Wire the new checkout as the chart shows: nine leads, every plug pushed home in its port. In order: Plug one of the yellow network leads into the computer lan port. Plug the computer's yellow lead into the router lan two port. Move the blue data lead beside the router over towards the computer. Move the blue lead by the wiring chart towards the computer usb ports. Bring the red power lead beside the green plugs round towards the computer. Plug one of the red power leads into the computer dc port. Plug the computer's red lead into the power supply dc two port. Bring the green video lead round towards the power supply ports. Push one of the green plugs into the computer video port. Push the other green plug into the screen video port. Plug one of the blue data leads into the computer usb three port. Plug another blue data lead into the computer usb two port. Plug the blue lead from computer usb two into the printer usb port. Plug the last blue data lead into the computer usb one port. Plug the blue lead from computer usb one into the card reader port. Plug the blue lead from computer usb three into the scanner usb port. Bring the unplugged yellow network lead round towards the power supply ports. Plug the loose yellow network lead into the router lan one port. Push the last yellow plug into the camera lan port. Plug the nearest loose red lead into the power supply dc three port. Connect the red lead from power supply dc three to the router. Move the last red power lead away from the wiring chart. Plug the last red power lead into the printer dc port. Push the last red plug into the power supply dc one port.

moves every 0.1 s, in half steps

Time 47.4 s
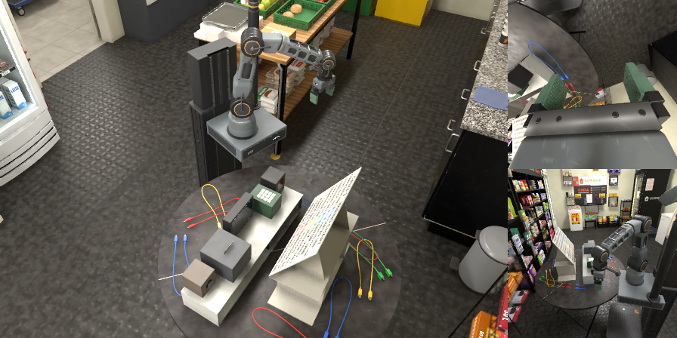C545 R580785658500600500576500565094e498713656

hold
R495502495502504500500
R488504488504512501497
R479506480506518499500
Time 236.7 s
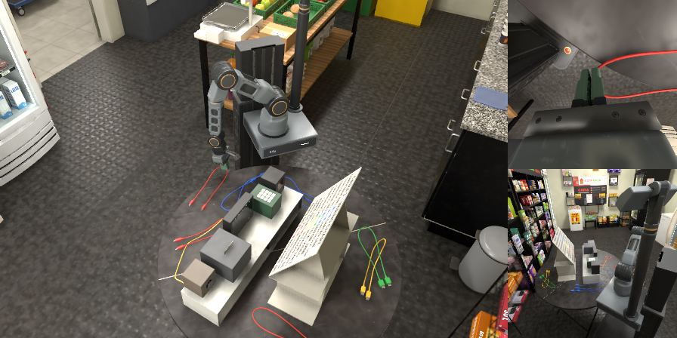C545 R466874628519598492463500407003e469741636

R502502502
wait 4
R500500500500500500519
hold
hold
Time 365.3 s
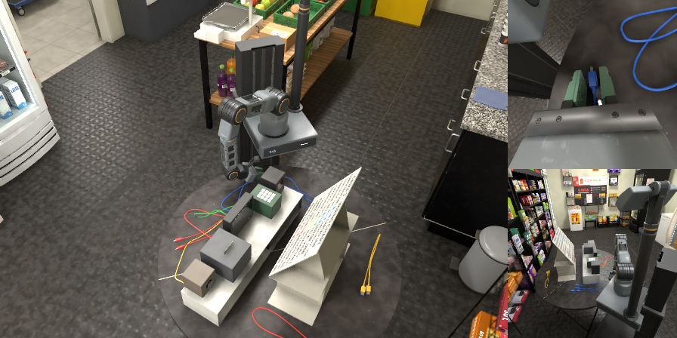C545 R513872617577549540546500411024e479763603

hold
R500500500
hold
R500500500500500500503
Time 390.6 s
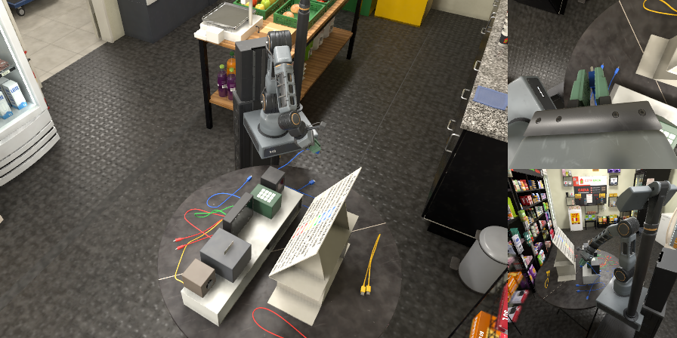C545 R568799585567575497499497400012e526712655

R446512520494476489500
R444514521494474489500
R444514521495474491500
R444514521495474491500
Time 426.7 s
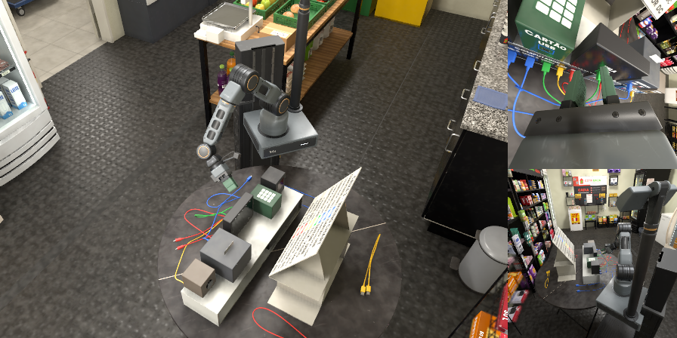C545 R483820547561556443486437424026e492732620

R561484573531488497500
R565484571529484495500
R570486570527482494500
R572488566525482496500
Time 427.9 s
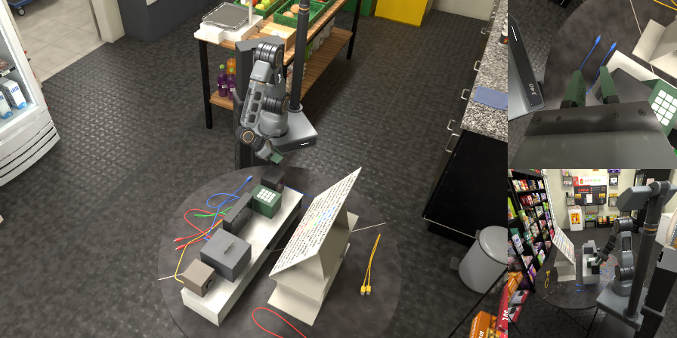C545 R532815587575566500513485402026e516716636

R585526502522516502500
R579532486520522503500
R576532480519526505500
R577532478519528505500
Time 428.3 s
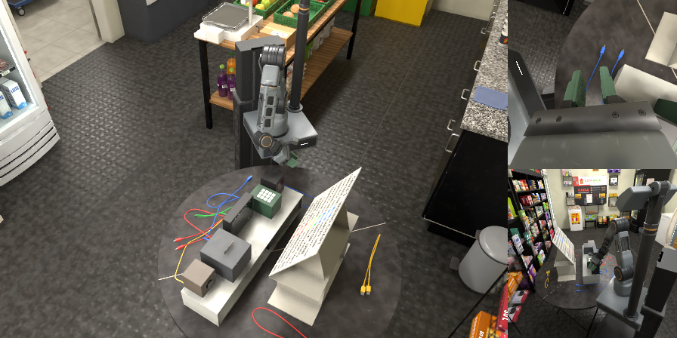C545 R550821585573568499498501400026e521717632

R577536478517528505500
R575542476516528503500
R570554479510528500500
R561564484503528494500
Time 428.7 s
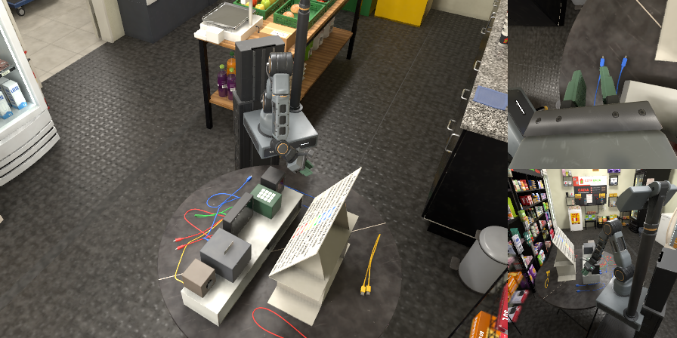C545 R566831580571570492477512403026e528721623

R550574490494524489500
R541582495486520486500
R531584495482518485500
R523580496480518487500
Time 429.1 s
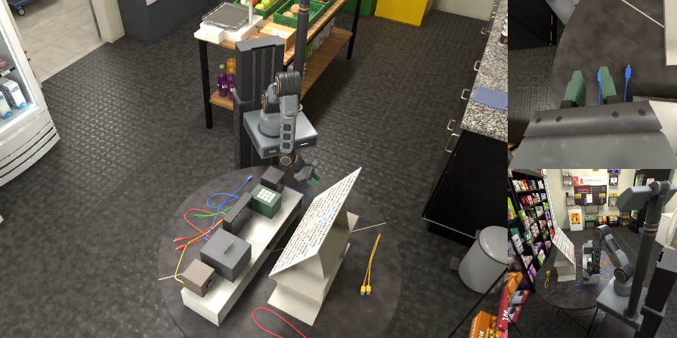C545 R576848579575561476463508407026e536734606

R516570499482516489500
R514558500484512489504
R512544500487508492500
R508532499491506494500
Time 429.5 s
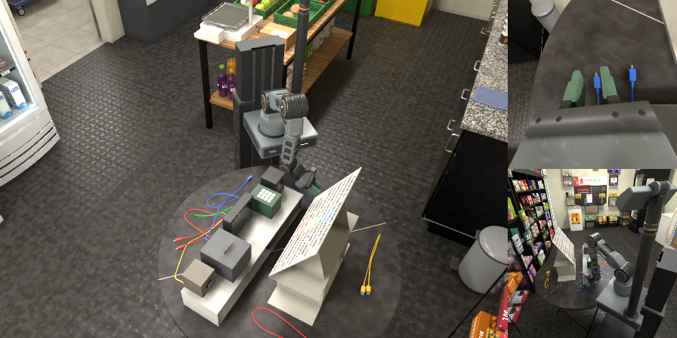C545 R579861579577552462455501411030e542750594

R504516501494504497497
hold
hold
hold
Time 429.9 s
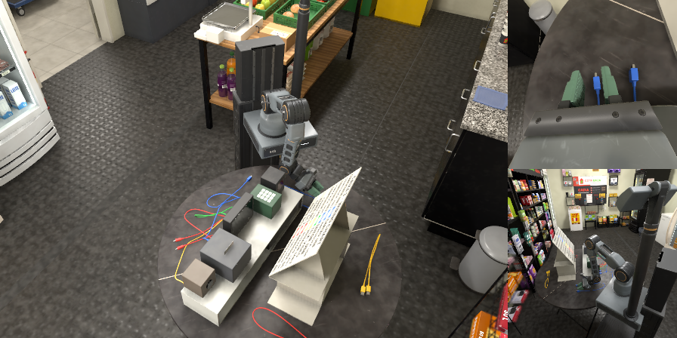C545 R580863579577550459454499411028e543754592

hold
hold
hold
R501510496
R501518494502502500503
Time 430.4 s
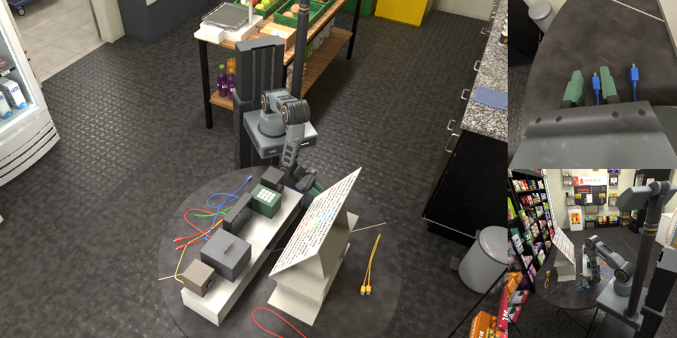C545 R580864578577550459454499411027e544754592

R503520496
R502520498
R500520498
R500520498500500498497
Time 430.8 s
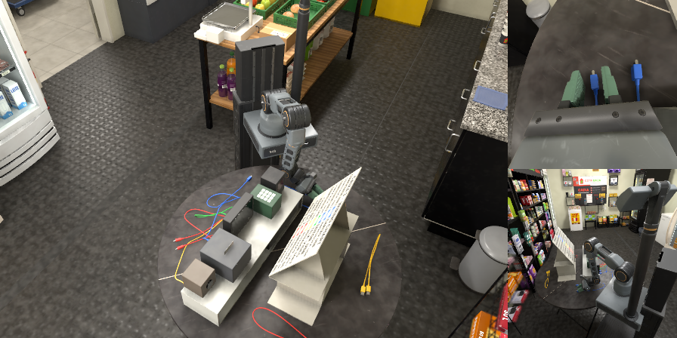C545 R580869578576550459453500412030e545759590

R500516500
R500514500502502500493
R500512500
R500510500
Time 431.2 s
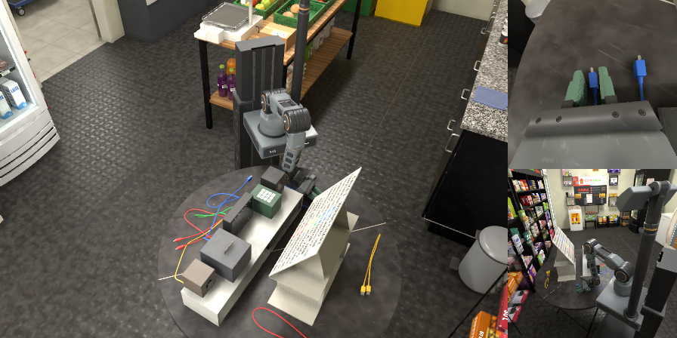C545 R580872578576550459452501412023e545763588

hold
hold
hold
R500500500500498500477
hold
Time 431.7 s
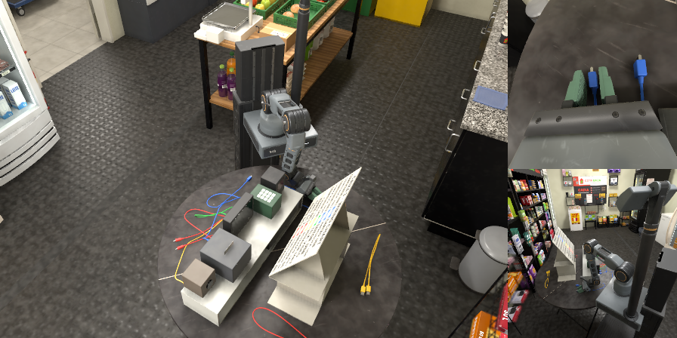C545 R580872578577550460453501412023e545763588

hold
hold
hold
hold
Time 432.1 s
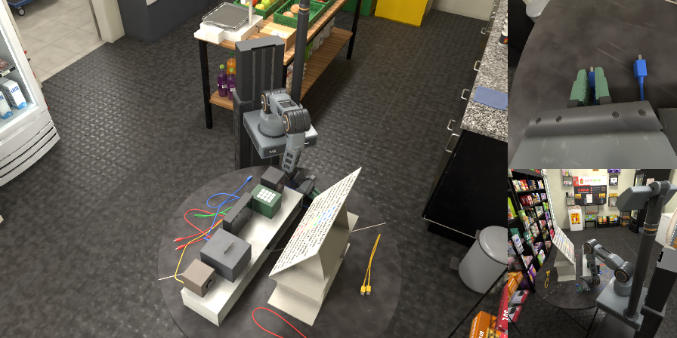C545 R580872578577550460453501412012e545763588

hold
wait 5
R500488500
R498474500
R498460502
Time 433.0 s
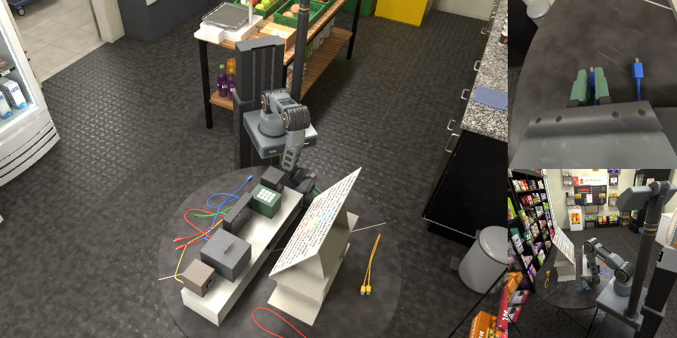C545 R580868578577550460453501412012e544760589

R498448500
R498440500502496500500
R498436502508490501500
R496434501512486504500
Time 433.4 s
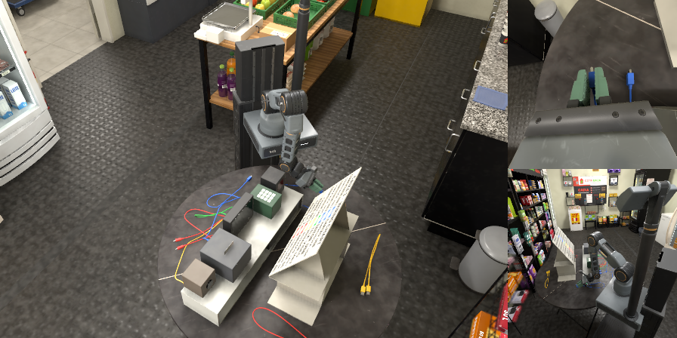C545 R580855578578552465457504410012e541746596

R496436501514482504500
R494436501514480502500
R491436503514480502500
R487436504512480504500
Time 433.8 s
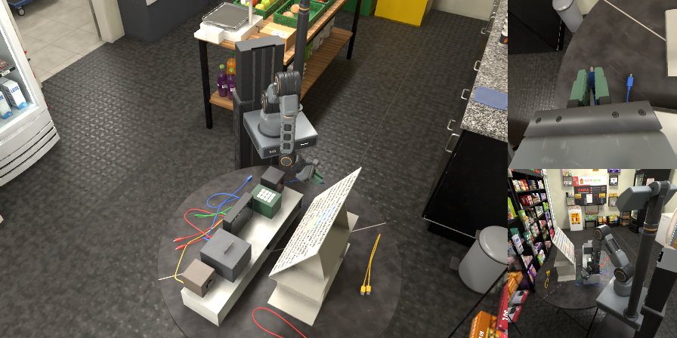C545 R578840579580557483471512405012e535732608

R485438504510478504500
R476442508506476503500
R465448515502474502500
R458456520496474501500
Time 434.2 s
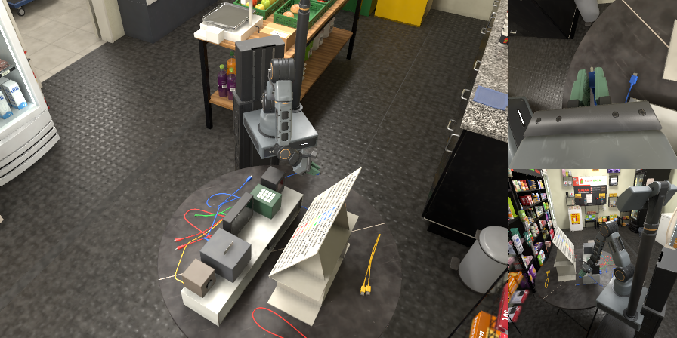C545 R571828581580560499488514402012e529723619

R452464523490474500500
R447472526486474500500
R445476528484474497500
R443480527482474497500
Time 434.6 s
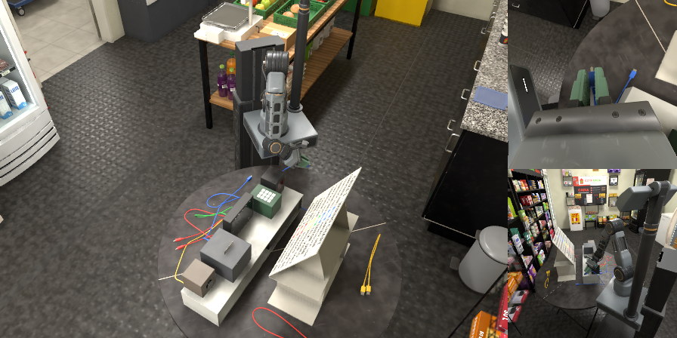C545 R559822587580560507507503400012e524720626

R443482529482474497500
R443482529482474497500
R443482527484476499500
R441482527482476499500
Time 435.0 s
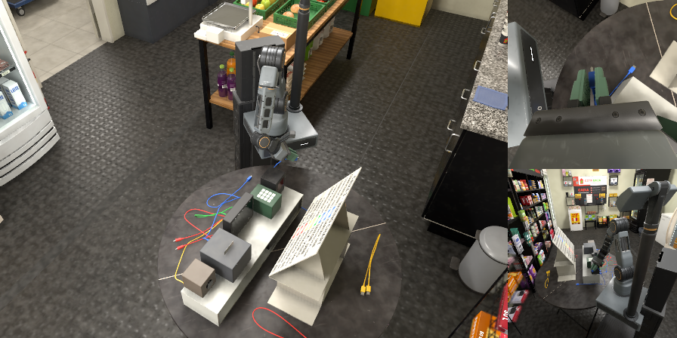C545 R546817593578561514525490404012e519717632

R441484527482474497500
R440490521480478497500
R439498512478484498500
R439510502476492498500
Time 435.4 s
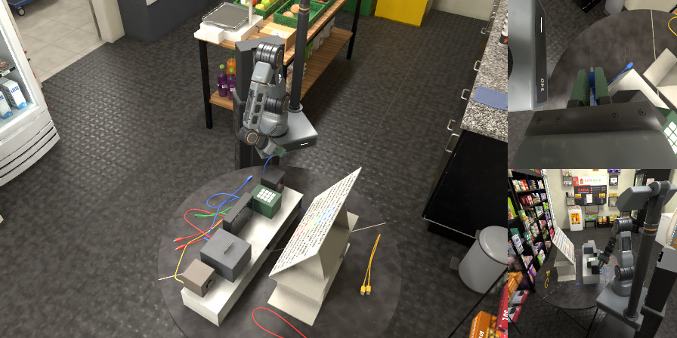C545 R532816597577563515538474411012e516716636

R443522491474500498500
R450534482474508498500
R455542479474514498500
R455544475476518498500
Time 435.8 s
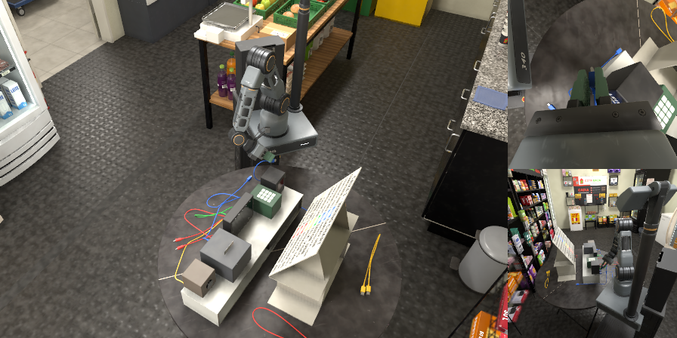C545 R521824594578562497531457415012e508719632

R454546470476518498500
R456546471476518500500
R458544473476520500500
R458542473476520498500
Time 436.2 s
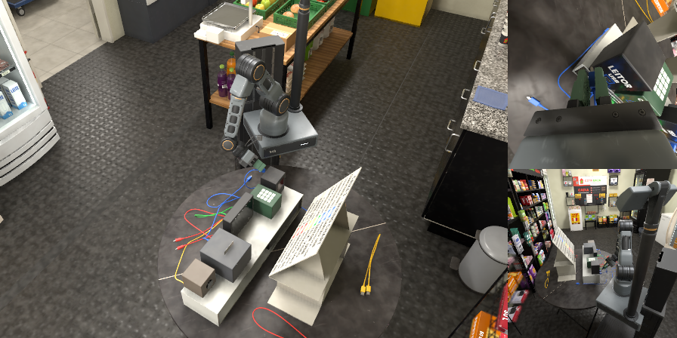C545 R511834587576559474519441421012e497726626

R454542472476518498500
R455542475476518498500
R461540477474518500500
R473538481474518500500
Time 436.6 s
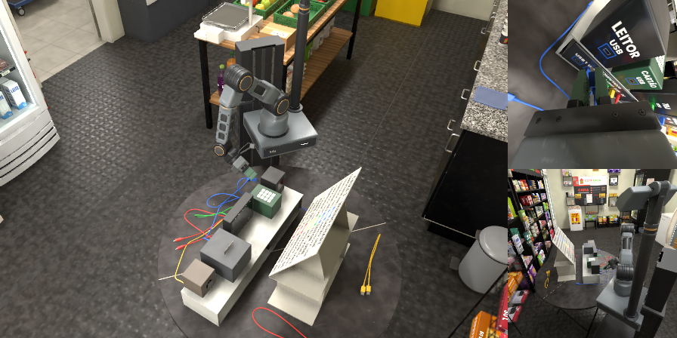C545 R501843582572551453508426433012e485735622

R482536485474516500500
R491536491472514499500
R501536496472512499500
R510532502472510499500
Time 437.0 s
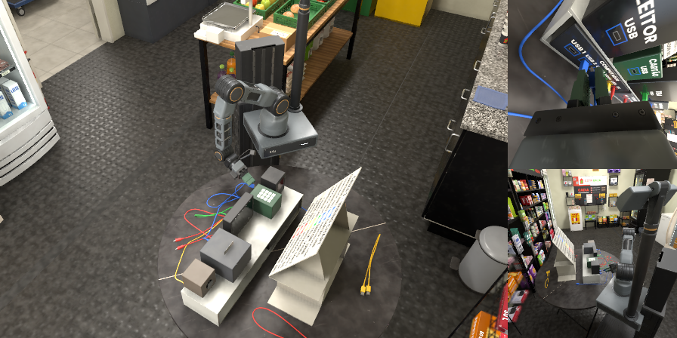C545 R500851580567538436502414449012e476746619

R515530505472510499500
R517530505469510501500
R519528505469510501500
R519528505471510501500
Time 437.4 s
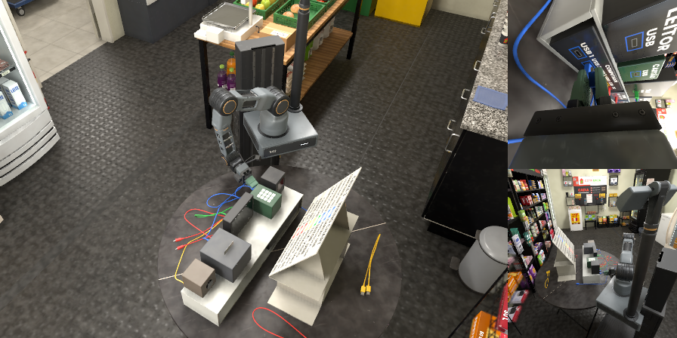C545 R504858581561523424499404470012e469760615

R519526505473510502500
R520522503477512504500
R522518502481514507500
R520514499485514506500
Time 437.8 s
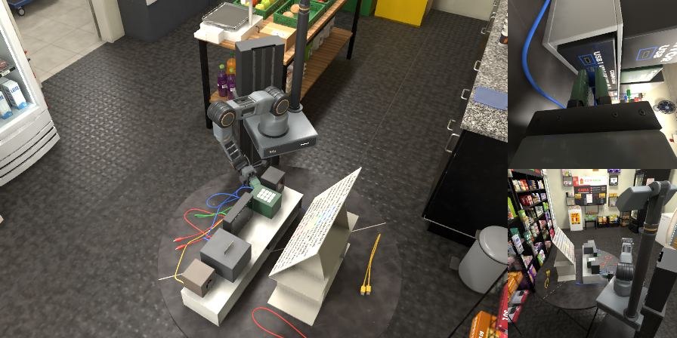C545 R509862582553512416501401487012e466773611

R517510497487512504500
R512506498491508505500
R508506499493506503500
hold
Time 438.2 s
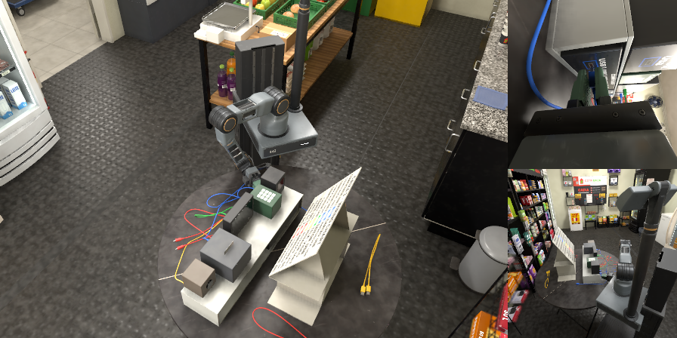C545 R511864581548510413505400492012e468778608

hold
R502502502
hold
hold
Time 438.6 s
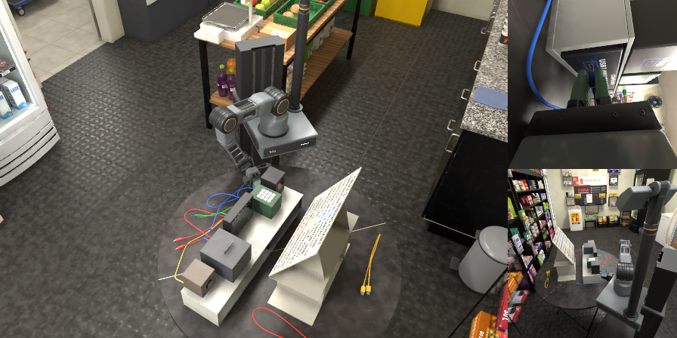C545 R511864581548510413506400492012e468778607

hold
R501500504499502496500
hold
R502500502500502498500
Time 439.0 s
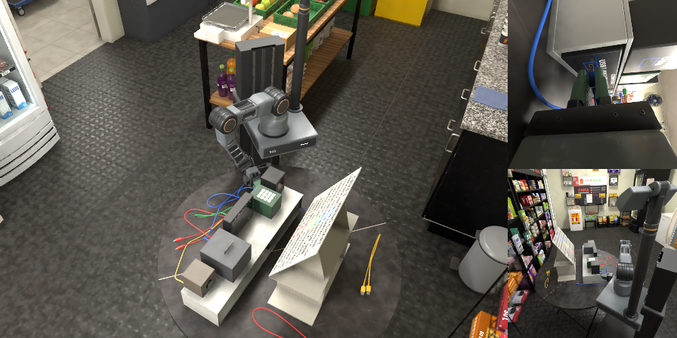C545 R511864582547509412504400492012e468779607

R502500500504500503500
R502498500506498503500
hold
hold
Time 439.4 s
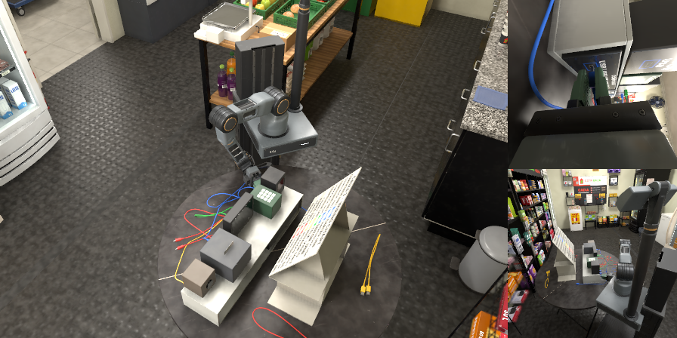C545 R512863582548512413505401489012e468777607

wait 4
R500502500500502502500
R500504498
R502502498498502500500
R502500498
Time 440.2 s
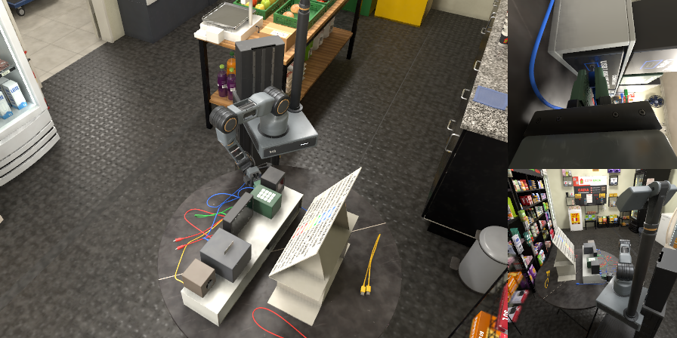C545 R512864581547512412506401490012e469778607

R503500496
R505500497
R505502497500500500500
R505502497
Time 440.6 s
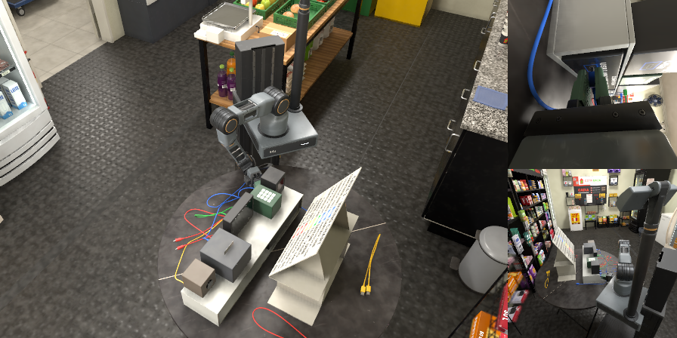C545 R513864581546511412506401491012e470778606

R507502495498500500500
R509502495
R509502493498498500500
R511502494496498497500
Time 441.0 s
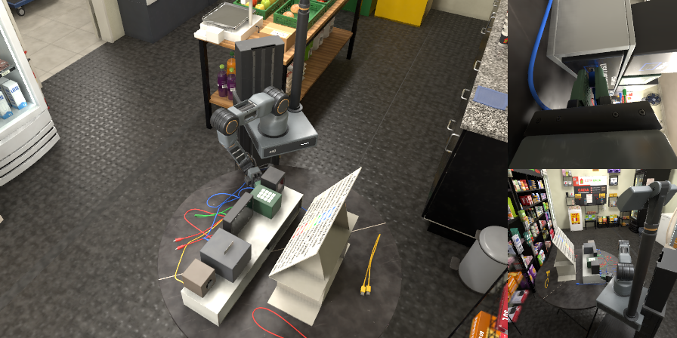C545 R513864581546509412505400492012e470780605

R511504494
R511502492
R511502492500498500500
R511502492
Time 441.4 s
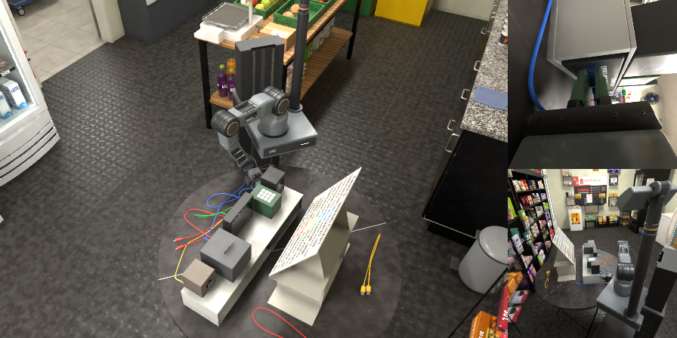C545 R514864580546507411504400494012e471781604

R511502492
R511502492498498498500
hold
hold
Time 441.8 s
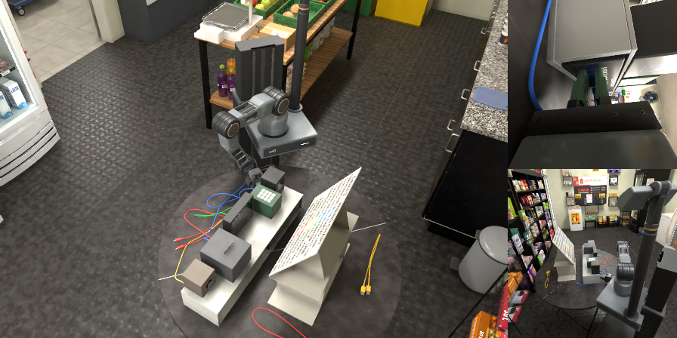C545 R514864580545505411503400496012e471782603

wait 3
R507502495
R505502495
R503500496
R502500498
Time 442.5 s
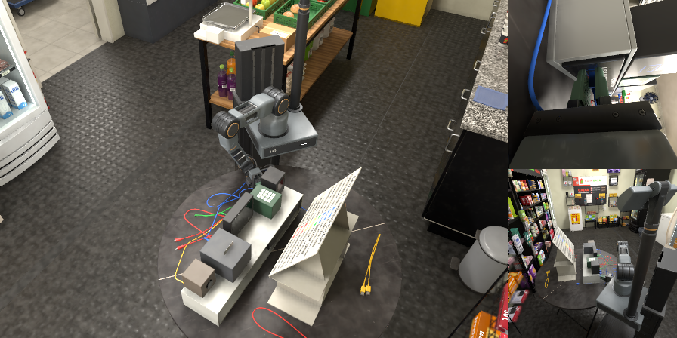C545 R514864580546505411503400496012e471782604

R500500500502498502500
R498500502
hold
R497500504
hold
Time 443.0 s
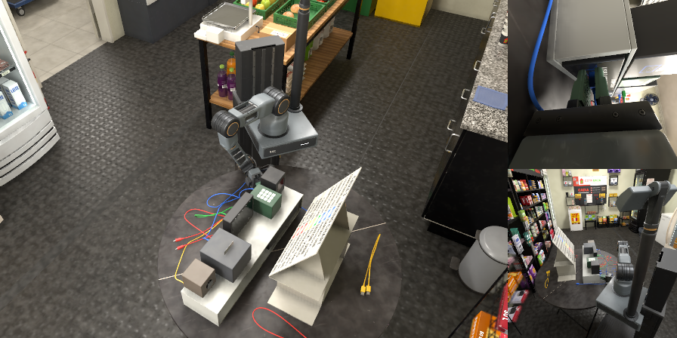C545 R514864580547506412504400495012e471781604

R495500503
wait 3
R498500502500502500514
R498500502500502500510
hold
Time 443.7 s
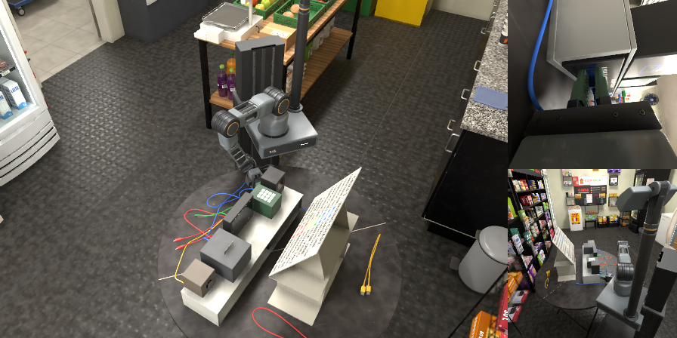C545 R514864580547506412504400495012e471781604

R498500502
R500500500
hold
hold
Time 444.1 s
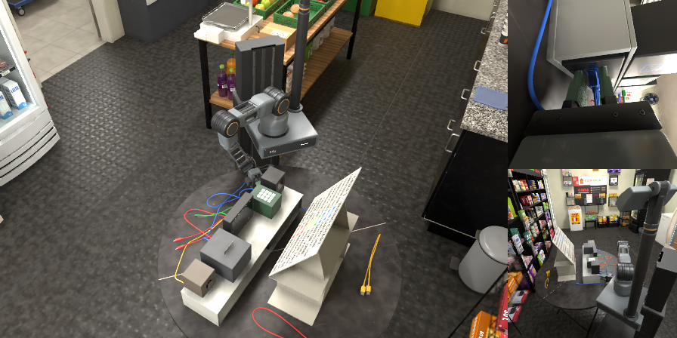C545 R514864580546506412504400495022e470781604

hold
R501500504505498497500
R503498507509498495504
R502496511513498492500
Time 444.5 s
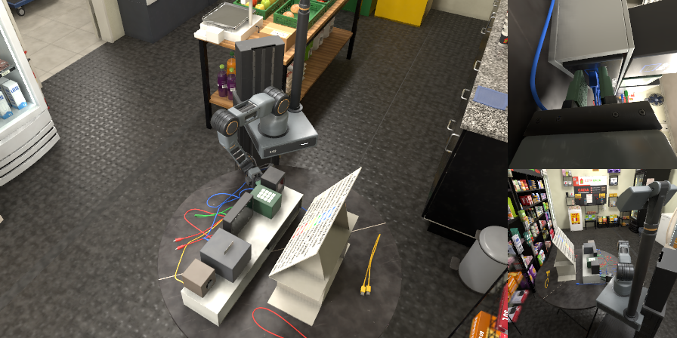C545 R514864581548509413501400491023e470780605

R502494512518496491500
R500492512522496489497
R498492510526496488500
R497490506528494488500
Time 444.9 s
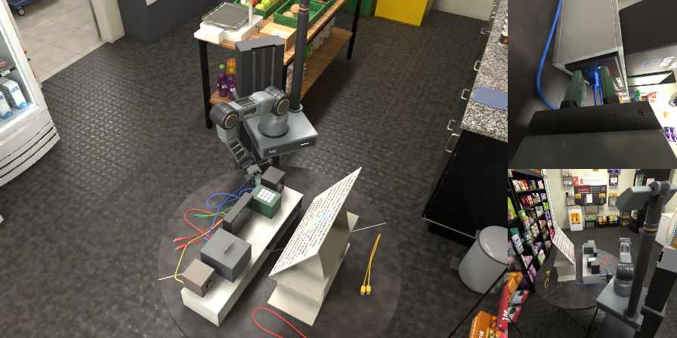C545 R514862584552520417493404473026e469773608

R497490506528494488500
R499488506528496490500
R499488504528496490500
R497488504528496488500
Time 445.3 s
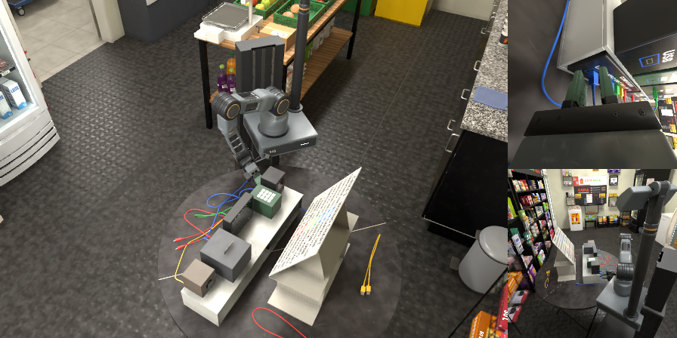C545 R514860585557533424486413452023e472762610

R497488506528496488500
R497486506528494490504
R495482505528492492500
R491474507525488496500
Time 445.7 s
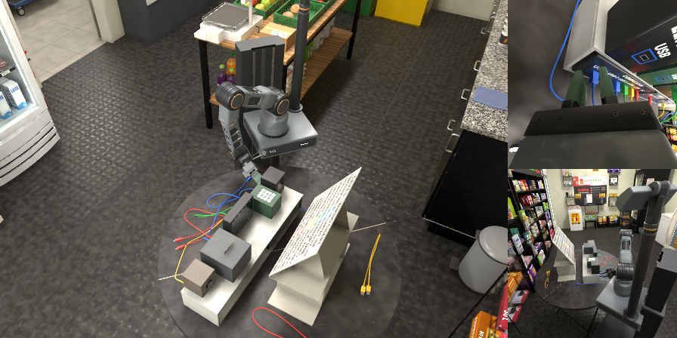C545 R513856586563543436483427434023e476751613

R489466508524482500500
R487462508524480504500
R487460506521478505500
R489460506522480504500
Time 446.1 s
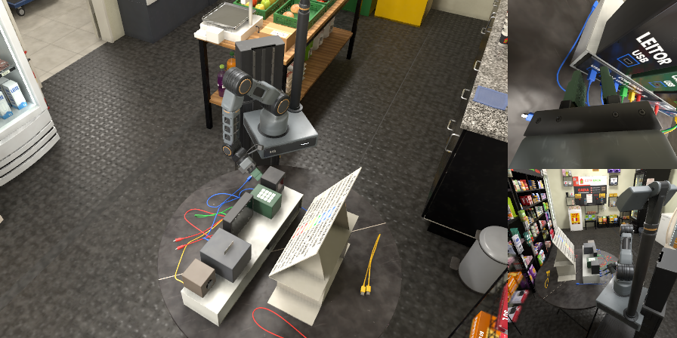C545 R510847588570555455497439421027e484738619

R494458509524482504500
R502456514525484506503
R508456515525486508500
R516456517525488508500
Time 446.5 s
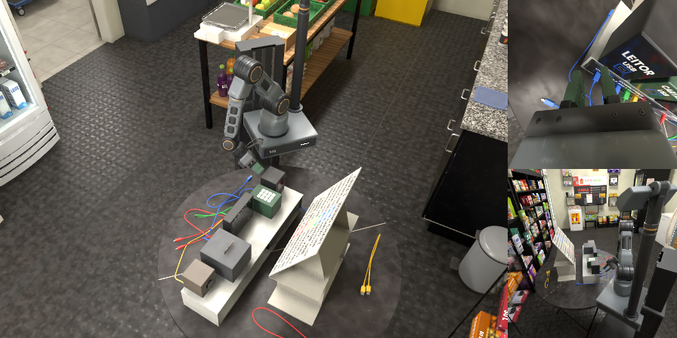C545 R510838591571565475509456411029e494727626

R523454518527488508500
R527452519529490509496
R527452519529492509500
R529452519527492510500
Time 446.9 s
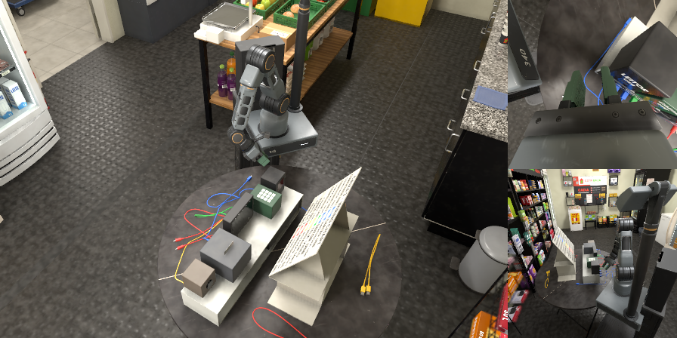C545 R516827595567574495518477404026e507719634

R534454516526492512500
R543464507526498512500
R550478494524504516500
R555496483519508519500
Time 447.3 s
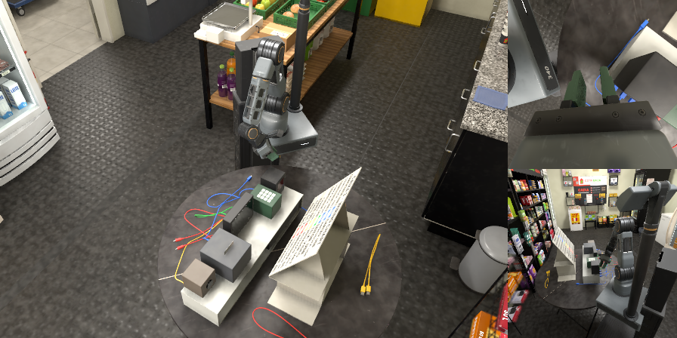C545 R526820595558581510520498402026e517715641

R559510473515512521500
R560518467511516522500
R559522463509518522500
R559522463509518522500
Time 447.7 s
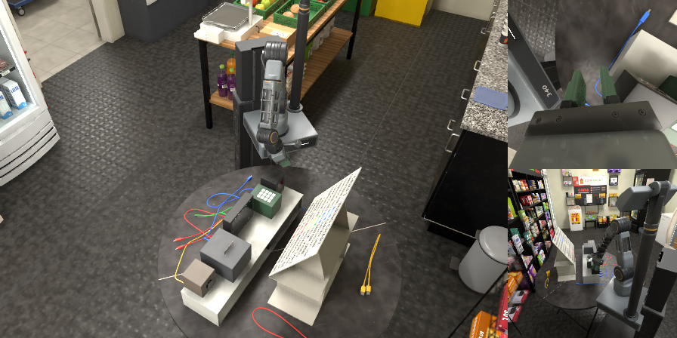C545 R540824588544589512508509401026e523715638

R559524463508518524500
R559526463506518523500
R561526461507518521500
R561526463507518521500
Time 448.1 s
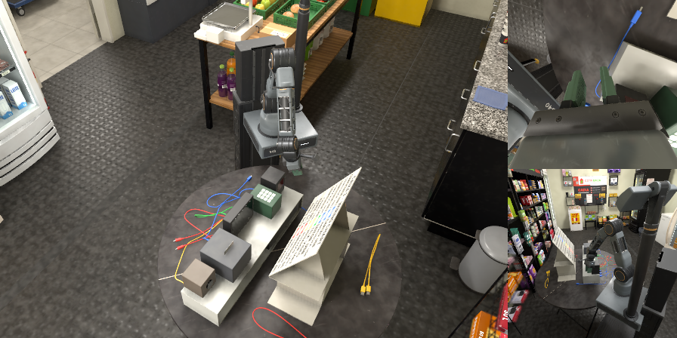C545 R553830580529595513492516402026e529718630

R561526463506518523500
R556528465506520523500
R550532466502520523500
R544534465499522520500
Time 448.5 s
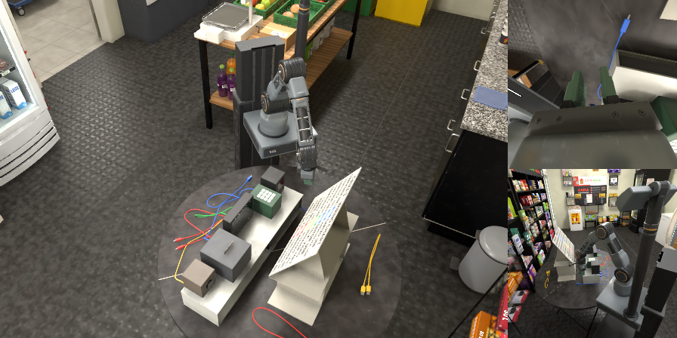C545 R565837572513598513475516405026e539724620

R542536466495522519500
R531538469491522519500
R523540469489522516500
R517540468487522516500
